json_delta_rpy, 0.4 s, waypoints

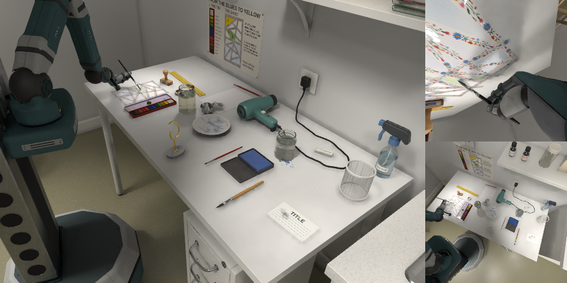R 386 458 63, 87 49 -1, -36 62 -69, 3, tips 15 37 124, 24 54 126, 7 55 125. Base. Camera 255 -1044 717, 28 76 -58, 94 -34 1

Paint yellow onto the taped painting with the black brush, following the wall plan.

{"arm": {"position": {"x": 0.2, "y": 13.3, "z": 7.8}, "rotation": {"roll": 0.0, "pitch": 0.0, "yaw": 0.5}, "grip": 0.00, "thumb": {"thumb_x": 2.0, "thumb_y": 14.2, "thumb_z": -5.0}, "index": {"index_x": -1.6, "index_y": -7.1, "index_z": -3.3}, "middle": {"middle_x": -1.4, "middle_y": -7.7, "middle_z": -4.2}}}
